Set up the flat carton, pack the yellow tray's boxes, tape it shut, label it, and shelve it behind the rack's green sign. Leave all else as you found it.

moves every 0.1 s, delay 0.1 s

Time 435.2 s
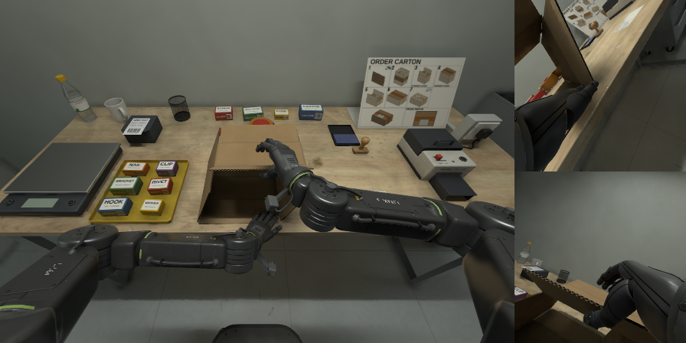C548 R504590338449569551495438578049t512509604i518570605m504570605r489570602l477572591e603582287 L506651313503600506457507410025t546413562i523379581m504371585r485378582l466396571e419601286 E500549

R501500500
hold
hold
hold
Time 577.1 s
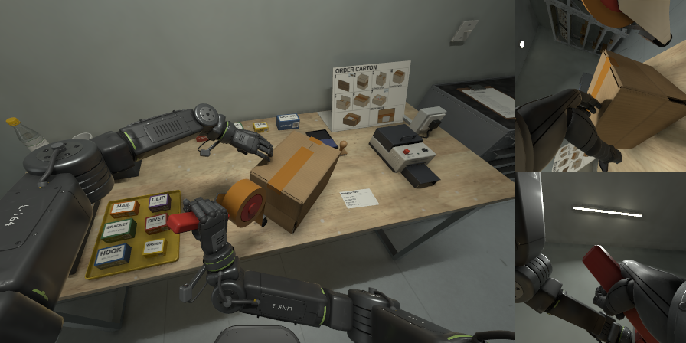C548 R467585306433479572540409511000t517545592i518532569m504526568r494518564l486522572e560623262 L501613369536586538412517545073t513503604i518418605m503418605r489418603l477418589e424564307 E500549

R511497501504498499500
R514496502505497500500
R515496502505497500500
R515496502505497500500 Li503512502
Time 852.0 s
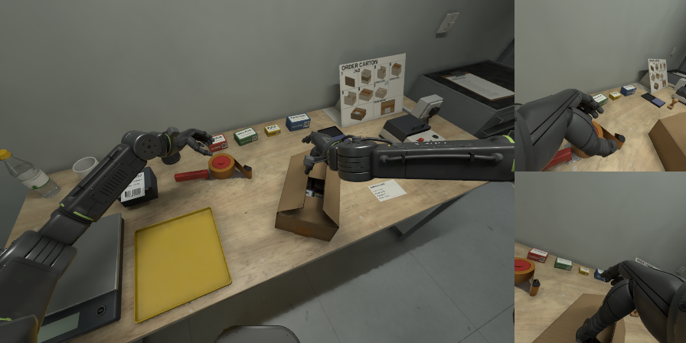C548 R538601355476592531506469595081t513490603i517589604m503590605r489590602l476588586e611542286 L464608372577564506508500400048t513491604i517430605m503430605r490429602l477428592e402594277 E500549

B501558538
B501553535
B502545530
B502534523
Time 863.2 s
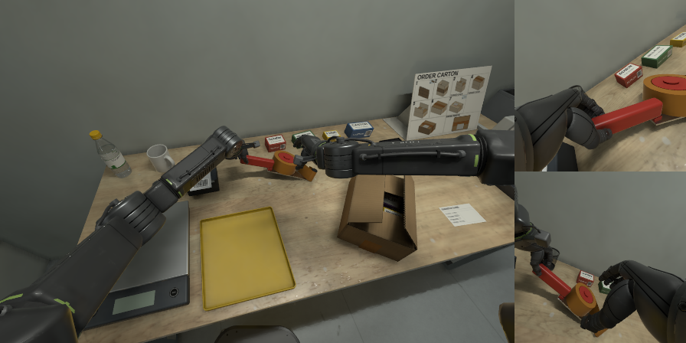C548 R531609362474593527503472596064t513503604i517579606m504580605r490579602l477578591e603547295 L491635385528596501514497401016t514474604i518445606m503446605r490446602l477450592e438593298 E500549

R481523520498498501500e475513519 L498498498500499489500
R481522519499498502500 L497498498499499489500
R481522519499498502500 L497499499499499488500
R482523519498498501500 L497499500499498488500
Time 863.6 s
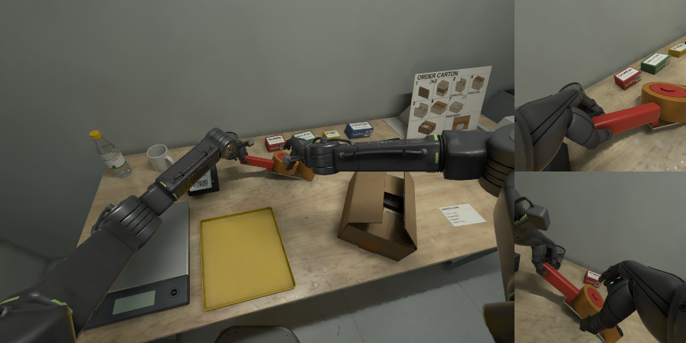C548 R525618369472593524500475597066t513500604i517579605m504579605r490579602l478577591e595552300 L491635385540592500515493401016t514474604i518445606m503446604r490447601l477450592e436595296 E500549

R482523520498498501500 L497499499500498488500
R482523521498498501500e469513515 L497499499500498489500
R482523521499497501500 L497499498500498489500
R482522520499497501500 L498498499499499489500
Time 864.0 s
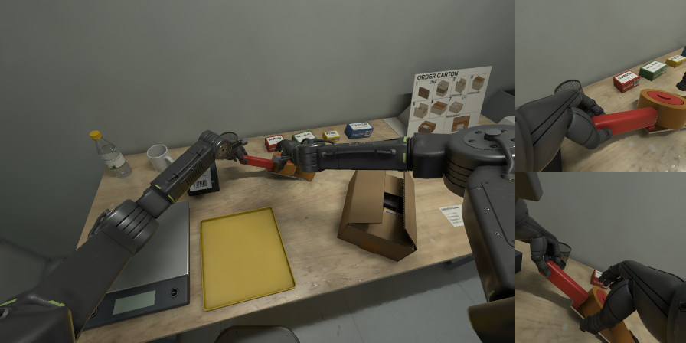C548 R519626376470593521498478597066t513500604i517579605m504579605r490579602l478577591e586556305 L490635385551586500516490402016t514474604i518445606m503446604r490447601l477450592e435597295 E500549

R485518516499498501500 L498499498499499490500
R489513512 L498499499500499492500
R494507506 Lt499472488m500506498
L500498498
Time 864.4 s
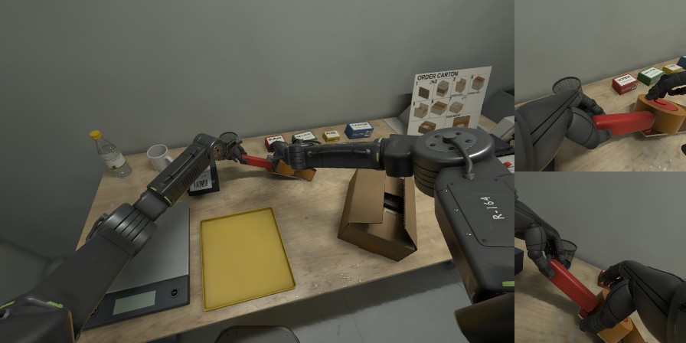C548 R514632381469593518496479598066t513500604i517579605m504579605r490579602l478577591e579560307 L490635385560580499516487402016t514474604i518445606m503446604r490448601l477450592e434598293 E500549

hold
L500498498
R500499499
hold
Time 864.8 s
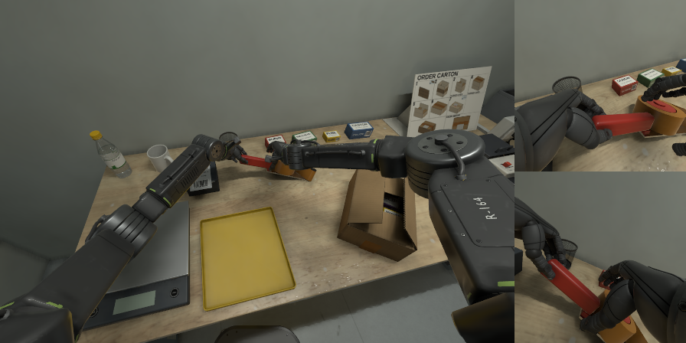C548 R514632382469593519496479598066t513500604i517579605m504579605r490579602l478577591e579561307 L490635385560580500516487402016t514475604i518445606m503446604r490448601l477450592e434598293 E500549

R497501500
R492503502499500501500
R485506504
R480510506498499501500 L500498498500500499500
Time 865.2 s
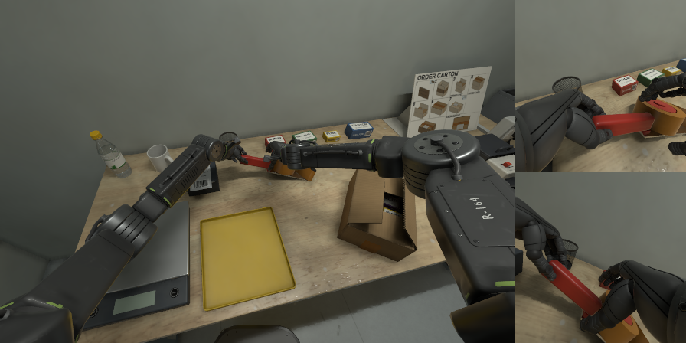C548 R512633383468593518496480598066t513500604i517579605m504579605r490579602l478577591e576561308 L490635385560580500516488402016t513475604i518445606m503446604r490448601l477450592e434598293 E500549

R478514506498499501500
R480516506
R482519504499500501500
R484523503e471519501
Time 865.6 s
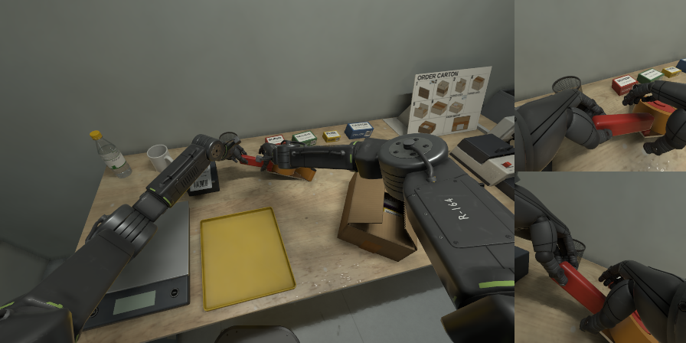C548 R505639385467593516495482598066t513500604i517579605m504579605r490579602l478577591e568566309 L490635385561579499516487402016t513475604i518445606m503446604r490448601l477450592e434598293 E500549

R486524503
R488523502
R491520501
R493516500
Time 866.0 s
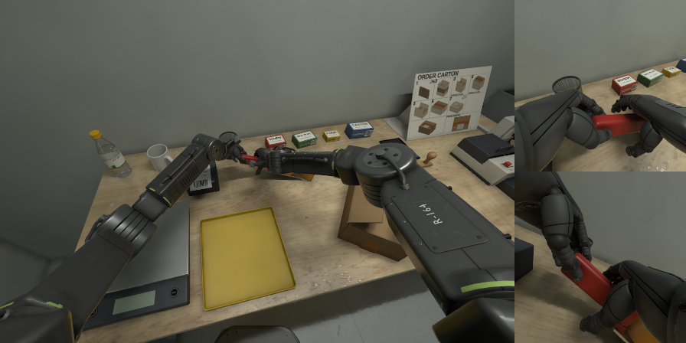C548 R500646387467593515496482598066t513500604i517579605m504579605r490579602l478577591e560571309 L490635385561579499516487402016t513475604i518445606m503446604r490448601l477450592e434598293 E500549

R495512500 Lt499472488i498524490m501506499r501502500
R497508500l499502499
Re493511497
hold
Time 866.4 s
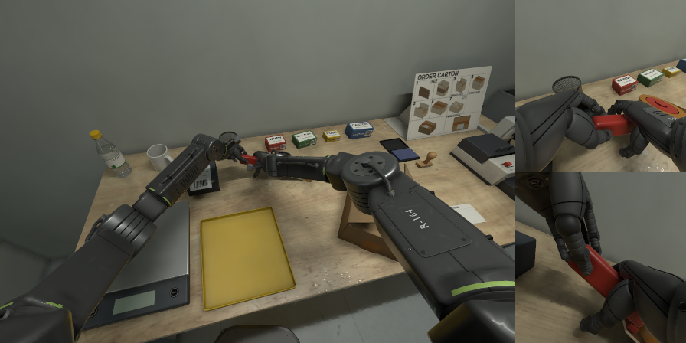C548 R499650387467593515495482598066t513500604i517579605m504579605r490579602l477577591e556575308 L490635385561580499516487402016t513476604i521447606m503447605r490447602l477450592e434598293 E500549

R501500498
Rl499505498
Rl499506498 Lt501470487m500505498r500503499
Rl499505498
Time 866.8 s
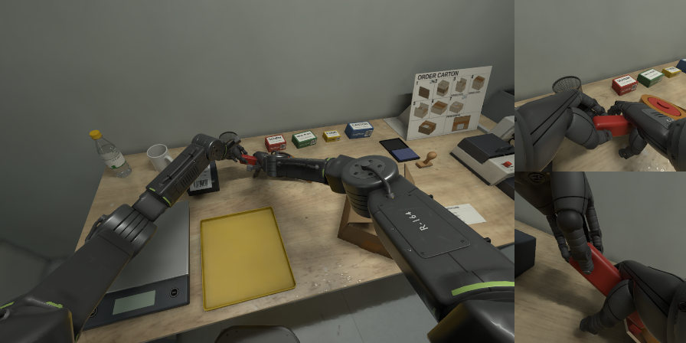C548 R499650388467593515496482598066t513500604i517579605m504579605r490579602l477579590e556576307 L490635385561580499516487402016t512476604i521447606m503447605r490447602l477450592e434598293 E500549

Rl499504498
Rl501500500
Rl500499501
R501498497
hold
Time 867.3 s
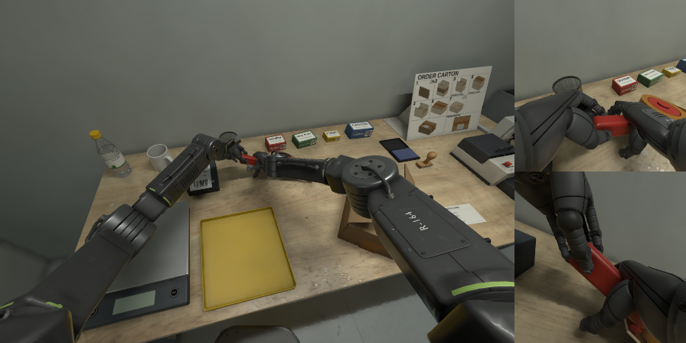C548 R499650388467593516496482598066t513500604i517579605m504579605r490579602l477581589e557576307 L490635385561579499516487402016t512476604i521447606m503447604r490447602l477450592e434598293 E500549

Lt502470487i496523489
hold
hold
Ri500490500m500489500r500488500l499496501 Lt503471487i501523490
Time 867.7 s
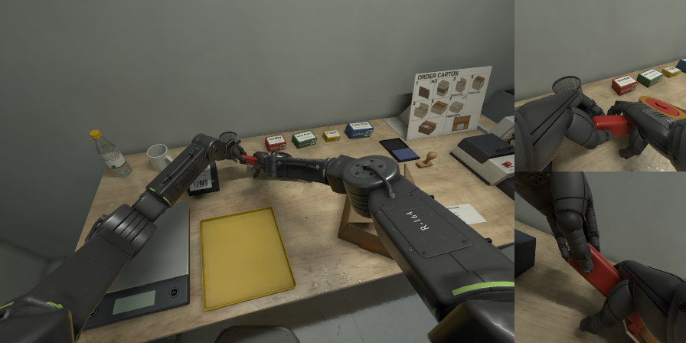C548 R499650387467593516496482598066t513500604i517579605m504579605r490579602l476580590e557576307 L490635385561579499516487402016t512475604i515446606m503447604r490448602l477450592e434598293 E500549

Ri501487500m499491501r499488501l498487504
Ri502486500m499488499r498487500
Ri502486499m500487497r499487498l498487502
Ri501487498m501487497r500487498l499487501
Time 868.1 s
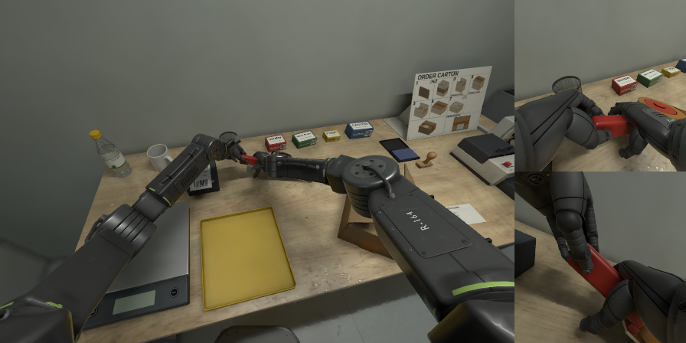C548 R499650387467593516496482598054t513500604i519565606m503568605r488566602l474569593e557576307 L490635385561579499516487402016t512475604i516446606m503447604r490448602l477450592e434598293 E500549

Ri500487497m501488496r501488497l500487501
Ri499487496m501488495r501488496l501488499
Ri499488495m500489494r501488495l502488499
Ri499488495m500489494r501489495l503489498
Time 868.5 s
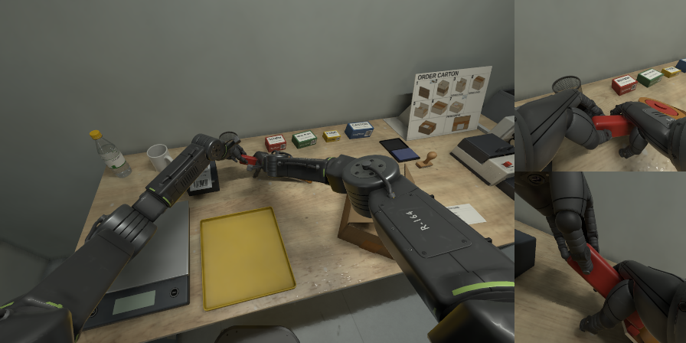C548 R499650387467593515495482598038t513500604i519549602m504552600r489551598l474554594e557576307 L490635385561579499516487402016t512475604i516446606m503446604r490447602l477450592e434598293 E500549

Ri499489494m500490493r502489494l505490497
Ri498489493m500490493r502490493l506491497
Ri498490493m500491492r501491493l506491496
Ri498491492m500492492r501491492l505491495
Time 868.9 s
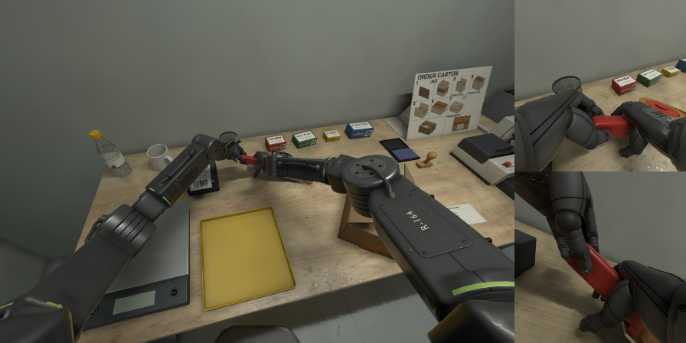C548 R499650387467593515495482598024t513500604i517535594m504539591r492537591l479542591e557576307 L490635385561579499516487402016t512475604i516446606m503446605r490447602l477450592e434598293 E500549

Ri499493493m499492491r500492492l504491495
Rt502517500i500497495m501493491r501492491l499502500
Rt502522501i500497495m501494491r501493491l498505501
Rt503528499i500498496m501495491r501494491
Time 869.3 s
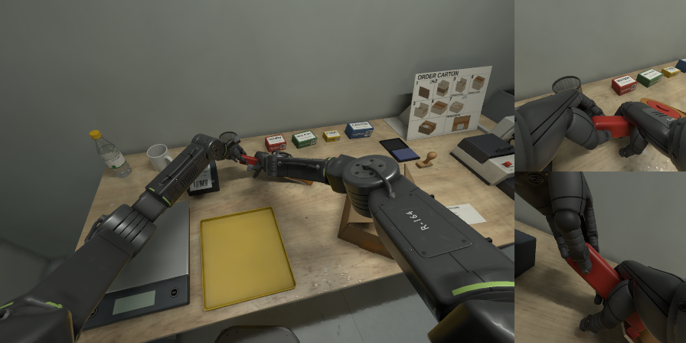C548 R499650387467593515495482598009t514507605i516527586m504529580r492527581l481536587e557576307 L490635385561579499516487402016t512475604i516446606m503446605r490447602l477450592e434598293 E500549

Rt504531491i500498496m500500499r500501499l499504501
Rt504531488i500499496m500500496r500501497l501499498
Rt504530486m500496491r501496491l504492494
Rt504528484i499496494 Lt505471487i500524489
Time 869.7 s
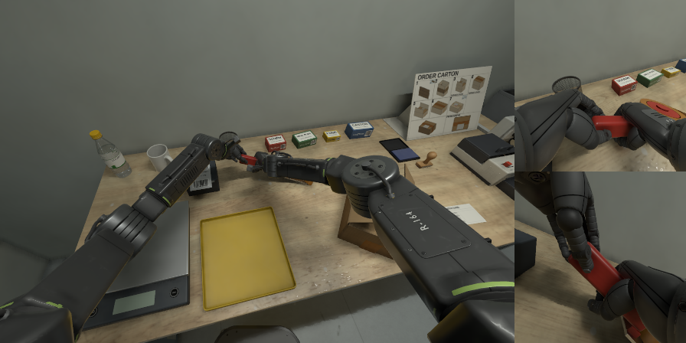C548 R499650387467593515496482598000t516531602i516529584m504528576r492526576l480540587e557576307 L490635385561579499516487402016t512475604i516446606m503446605r490447602l477450592e434598293 E500549

Rt504525486i499495493l502494497
Rt501524487i499495492m500498494l501498500
Ri499495492l500500501
Ri499494492
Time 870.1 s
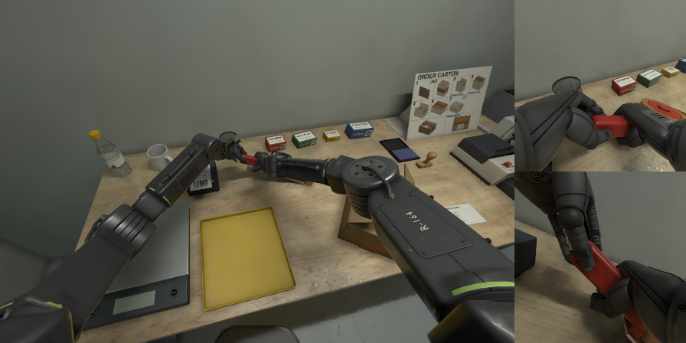C548 R499650387467593516495482598000t517536598i516531582m504525572r493523572l481534584e557576307 L490634385561579499516487402016t513475604i518446606m503446605r490446602l477450592e434598293 E500549

Ri499494491
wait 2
L500500498500500500500t502485495i499513495m500503499r500502500
Lt499500500i500501500m500501500r500501500
Lt500501500i500499500m500499500r500499500l500499500
Lt500502500i500499500m500499500r500498500l500498500
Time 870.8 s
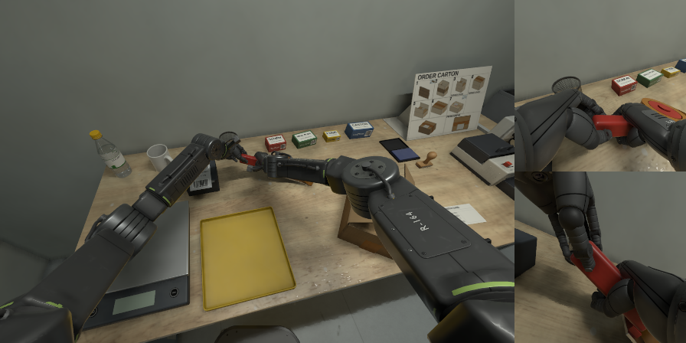C548 R499650387467593516495482598000t517537597i516531580m504526572r493523572l481534585e557576307 L490635385561579499515487402018t513476604i518445606m503445605r490446602l477450592e434597294 E500549

Lt500502500i500499500m500498500r500498500l500497500
Rt500521489i499494492 Lt500503500i500498500m500498500r500497500l500496500
Rt499522488i500494491 Lt500508500i499492499m500491500r500492500l500491500
Rt498522487 Lt500512500i499486498m500485499r500490500l500484500
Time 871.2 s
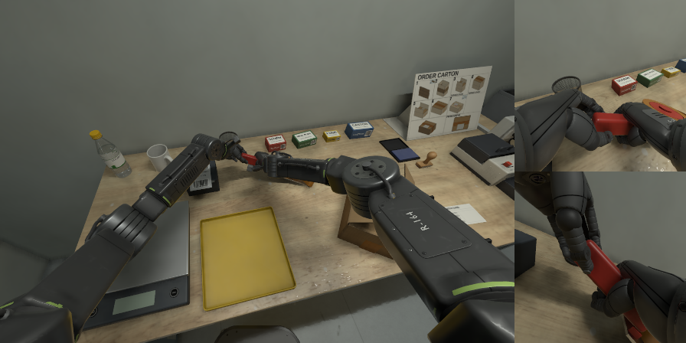C548 R499650387466593516495482598000t517538597i516531579m504526572r493523571l481534585e557576307 L490635385561579499516487402024t513478604i519441607m503442605r490442602l477446592e434598293 E500549

Rt498522487i501495491 Lt500514500i499484497m500483499r499486500l499484500
Rt498522487 Li500491499m500491500l501489500
Rt498521487 Li500497500m500498500l501495500
Li500501501l501498500
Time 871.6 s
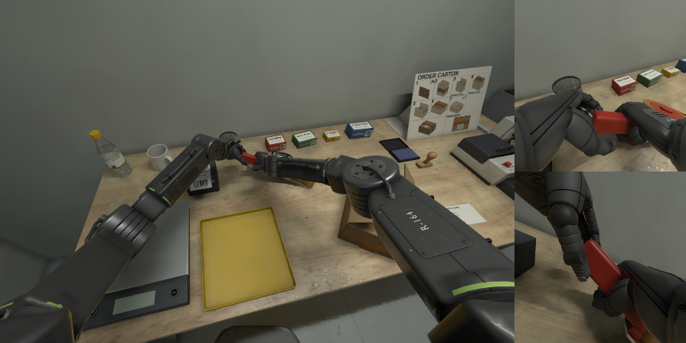C548 R499650387466593515496482598000t516541595i517532577m504526572r493523571l481534585e557576307 L490635385561579499516487402053t513492604i518426604m503426605r490428603l476429592e434598293 E500549

Ll500497500
hold
hold
hold
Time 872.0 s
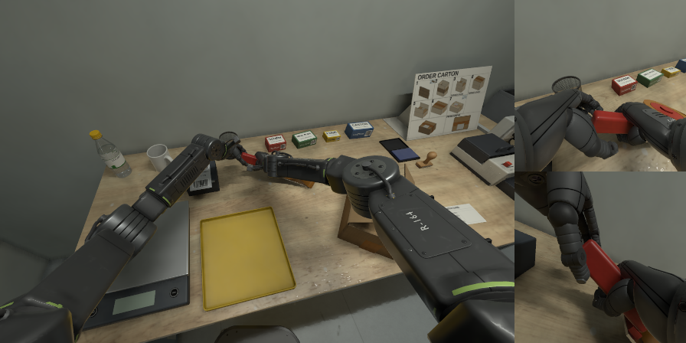C548 R499650387466593515496482598000t516541594i517533576m504527572r493523571l481534585e557576307 L490635385561579499516487402053t513494604i518428605m503427605r489427602l477426592e434598293 E500549

hold
hold
hold
L501498498
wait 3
L496495499t500502500i500498500m500498500r500498500l500498499
L491490500t500508500i500492500m500492500r500492500l500493497
L486485500t500509500i500491500m500491500r500491500
L482481499l500492497
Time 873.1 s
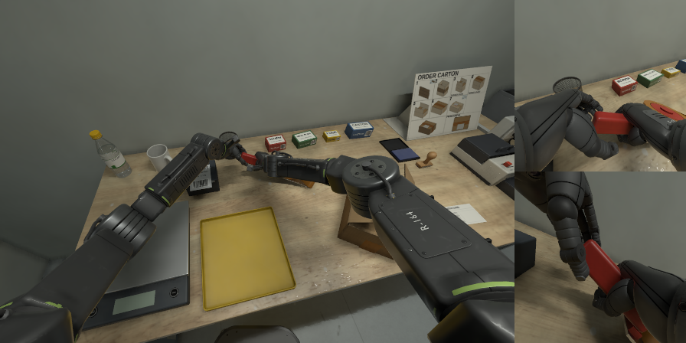C548 R499650387466593515496482598000t516541594i517533576m504527572r493523571l481534585e557576307 L489633385561579499516487402062t513498604i518423605m503423605r489423603l477424591e432597293 E500549

L480479498
R500497497 L479479496501501501500
R500491498 L480479495503504501500
R501483499 L480480493505507503500
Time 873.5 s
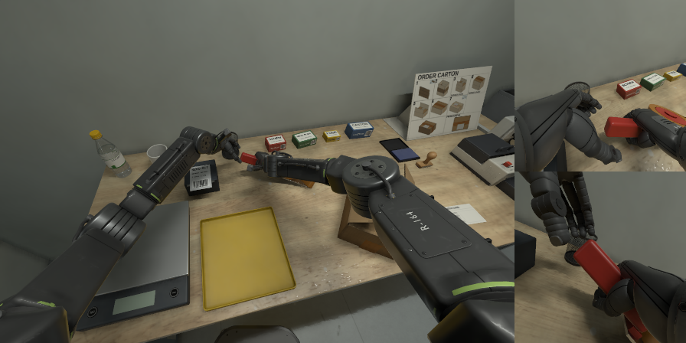C548 R499650387466593515496482598000t516541594i517533576m504527572r493523571l481534585e557576307 L482627385560580499515488402071t513503604i518419605m503418605r489418603l477418589e427596293 E500549

R501472499502501501500 L481479489508512504500
R501464498502502502500 L482479485510515505500
R502457499504503504500 L482478480512517505500
R503455501505504506500e520484502 L482478476512518505500
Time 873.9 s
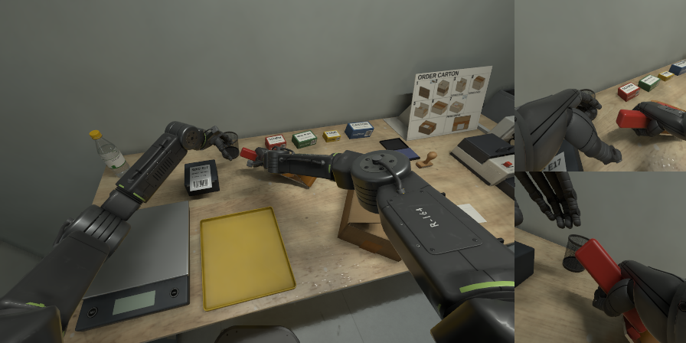C548 R499642388464592517498481598000t516541594i517533576m504527572r493523572l481534585e563571308 L476620382557582499503497400072t513503604i518419605m503418605r489418603l477417589e419594289 E500549

R506455505506505508500 L483479473512518505500
R509456508506506509500 L485479472512519505500e470493485
R512457510507506509500t498520488e517491499 L485480470513519505500
R513459510506506508500t497521486 L486482470512518505500
